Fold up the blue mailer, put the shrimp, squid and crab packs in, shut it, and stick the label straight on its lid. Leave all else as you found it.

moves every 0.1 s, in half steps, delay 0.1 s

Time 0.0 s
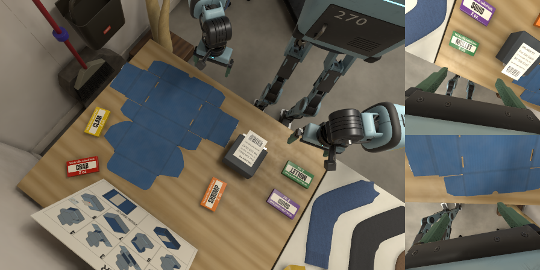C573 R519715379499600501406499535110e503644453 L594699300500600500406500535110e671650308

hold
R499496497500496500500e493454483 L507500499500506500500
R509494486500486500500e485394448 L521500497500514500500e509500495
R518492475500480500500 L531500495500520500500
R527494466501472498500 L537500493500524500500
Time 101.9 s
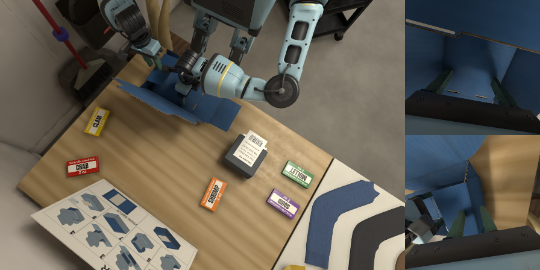C573 R466720384521597488416524548035e418697453 L496739366500600500550500587088e566671335

hold
hold
hold
hold
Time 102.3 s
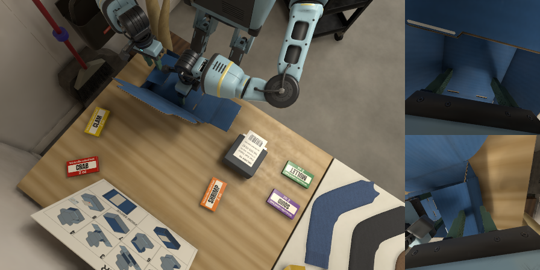C573 R465720384517598490415519548035e417695450 L496739366500600500550500587088e566671335

R498532501e497498499 L500512500
R496526502 L502508499
R496520502e492490493 L502506499
R498516501e488486491 L502502499
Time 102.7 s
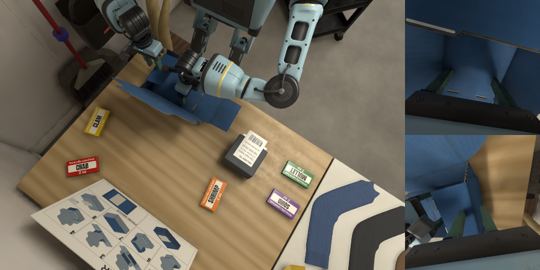C573 R465720384516598491415519548035e415693449 L496739366500600500550500587088e566671335

R498510501 L502500499
R498506501e492486493 L504496498
L515492494
R498508501 L527490492
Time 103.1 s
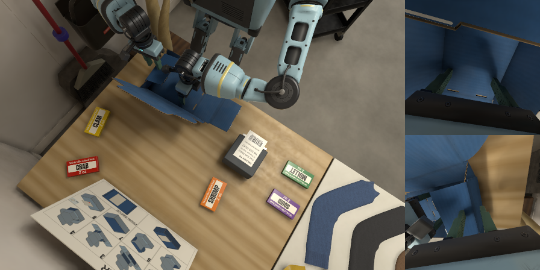C573 R465719384515599492414517549034e413691447 L497738366500600500550500587088e567671335

L532496496
L527500499
L524504503
L522504502
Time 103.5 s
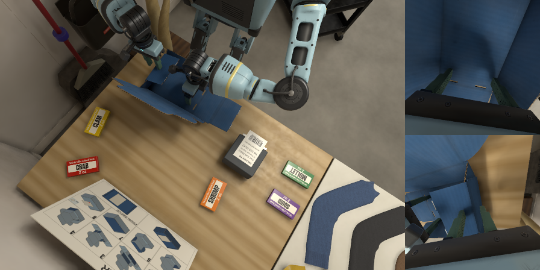C573 R465719384514599492414517549034e413690447 L503737365499600499550501587088e573670334

R500508500503498501500e495494498 L515504503
R500508500503496501500 L508502507500496500500
R498510501502494499500 L504502511500494500500
R498510501500492500500 L505504513502492499500
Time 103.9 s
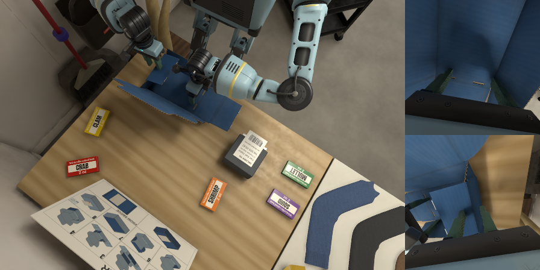C573 R465719384515599493413516547034e412689447 L506737366499600499549501587088e575670333

R498510501501490502500 L506504515502490499500
R497508499503490501500 L507504517500488500500
R496508500503490501500 L505506518500490500500
R496508500501490502500 L504506516500490500500
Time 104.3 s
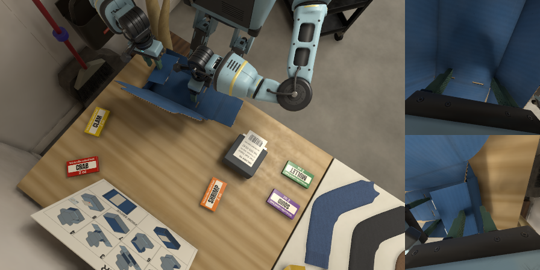C573 R465719384516599494410517541035e412689446 L507737369500600500542500591088e576671334

R498508501501492502500 L505504513500490500500
R498508501501492502500 L504504511500492500500e496502500
R498506501501494502500e495494496 L501504511500494500500
R496506502501496502500 L502502508498496501500
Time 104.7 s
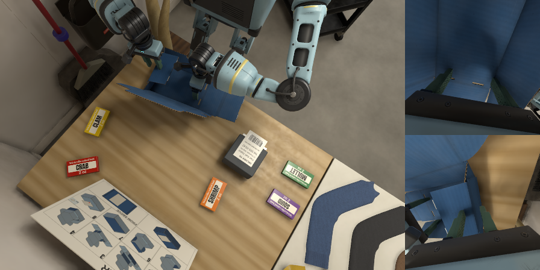C573 R465719384516599495408517534034e411688446 L508737372500600500536500593088e575672334

L501502506
L499504503500498500500
R498506501503500501500
hold
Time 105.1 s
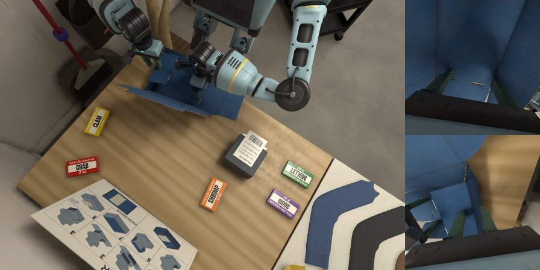C573 R465719384516599495407517533034e411687446 L508737373500600500535500594088e575673334

hold
R497508499 L499488489498500501482
R498510501 L500472479
R498510501 L503460473500500504500
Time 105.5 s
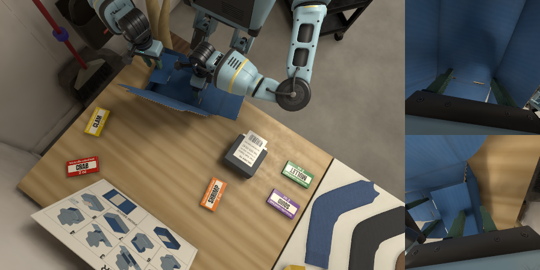C573 R465720384516599495407517533034e411687445 L508735371500600499535501594078e575672334

R496512502 L508458473504500507500
R496514500 L513456470505500513500
R497514499 L519454469506500515500
R497514499 L522456470507500517500
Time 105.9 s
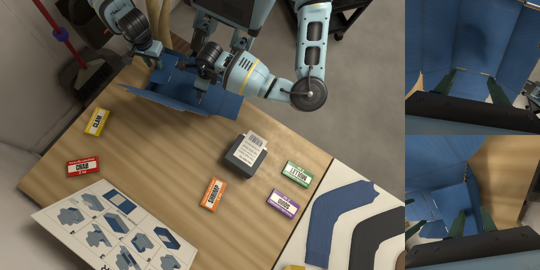C573 R465720384516599495407517533035e411687446 L510726365492600502535501594070e583667331

L524458469507500517500
L528462464507500517500
L530466463507500517500
L530472463507500517500
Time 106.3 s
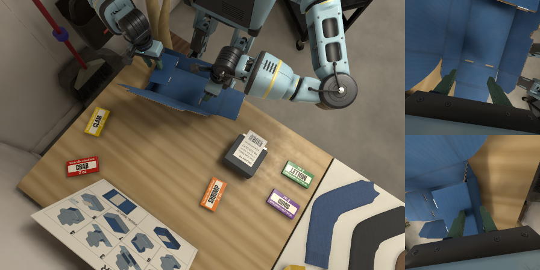C573 R466720384517598495407517533035e411688446 L517716357478597507535501594070e604659332

L529476461505500518500
L525484463505500518500
L524492464507500517500
L517502465507500517500
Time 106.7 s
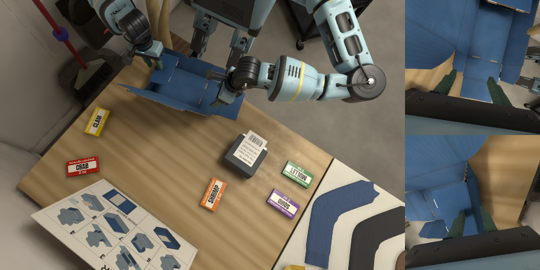C573 R466720384517598495407517533035e411688446 L523712351467594511535501594070e616656335

L512510468507500517500
L508520473506500515500
L501528477504500511500
L491538484
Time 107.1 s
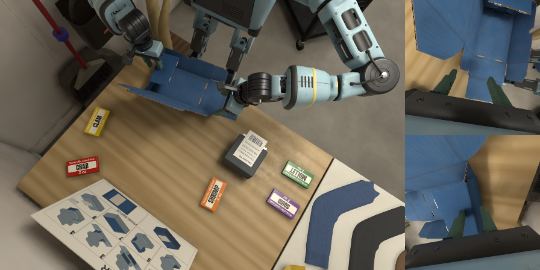C573 R466720384517598495407517533035e411688446 L525715344457589515535501594070e625655340

R494512501 L484544491e480514493
L480542497
L479536503
L481536508
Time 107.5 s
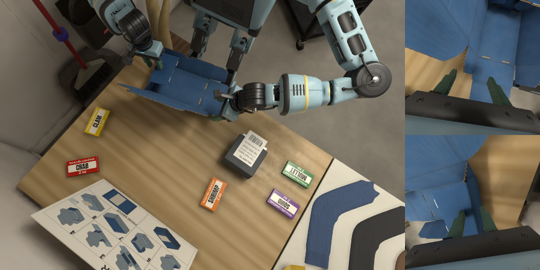C573 R466720384517598495407517533035e411687446 L522723343455588516535501594070e622658339

L481534506
L481534506
L481532508
L493522515
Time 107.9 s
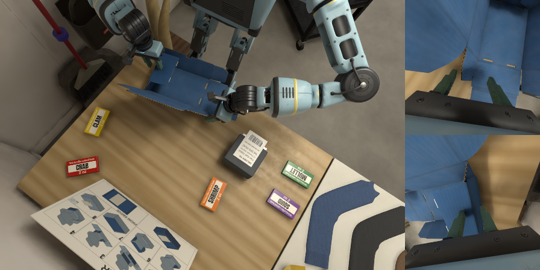C573 R466720384517598495407517533035e411687446 L517732345456588516535501594070e616664338

L502508524
L508500527
L509500529
L506502531
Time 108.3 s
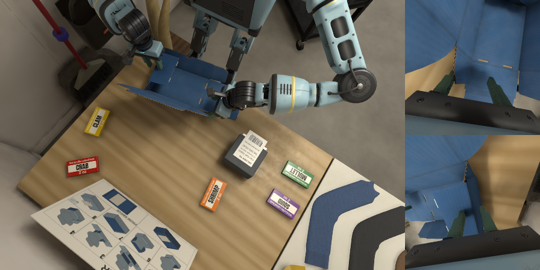C573 R466720384517598495407517533035e411687446 L518732349455588515535501594070e617665339

L504500532
L500500534
L498502533
L493502533
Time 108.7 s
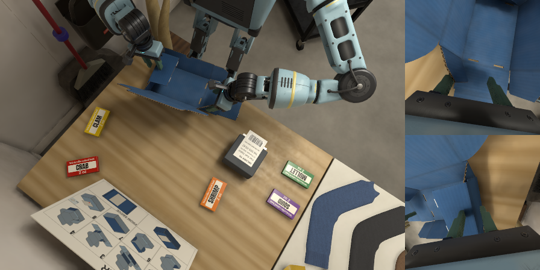C573 R466720384517598495407517533035e411687446 L519732356455588515534501594070e618666340

L490500531
L485500531
L480500529
L475502525
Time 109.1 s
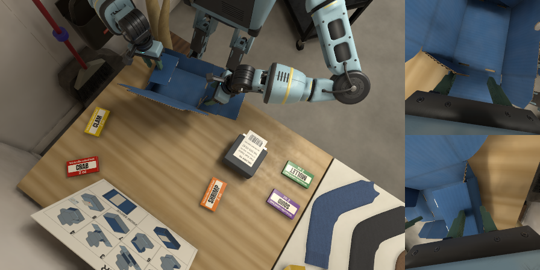C573 R466720384516599495407517533035e411687446 L517732363456588515534501594070e616669340

L469500519e467512490
L469500515
L470500512
L473498513
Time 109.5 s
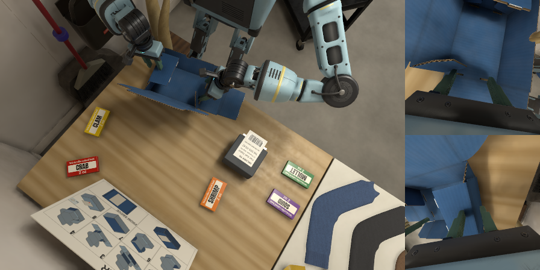C573 R466720384516599495407517533035e411688446 L511733367456588515534501594070e610672339

L476498511
L479500507
L481502506
L487502505
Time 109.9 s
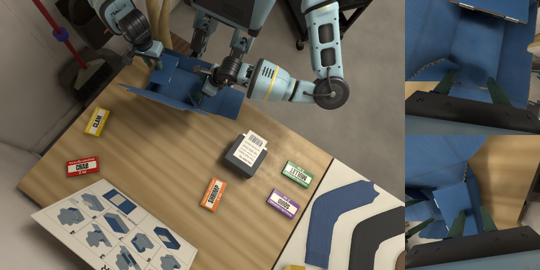C573 R466720384516599495407517533035e411688446 L506732369456588515535501594070e604675338

L492502502
hold
hold
hold
hold
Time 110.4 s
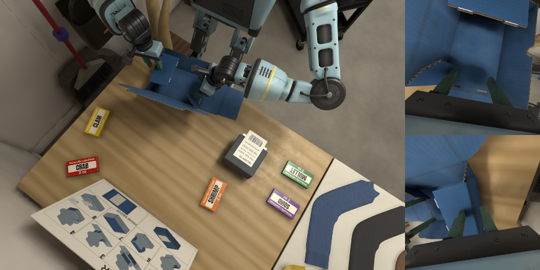C573 R466720384516599495407517533035e411688446 L505732370456588515535501594070e602676338

hold
L499500498
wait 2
L512502493
R496512500 L529502486
L545502482
R496514500 L553500480
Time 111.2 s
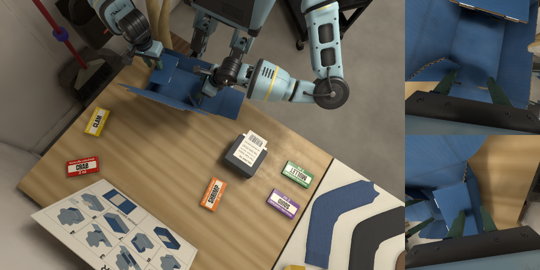C573 R465720384516599495407517533035e411688446 L507733369456588515535501594070e606674339

L558500477
L563502477
L564502488
L564502499
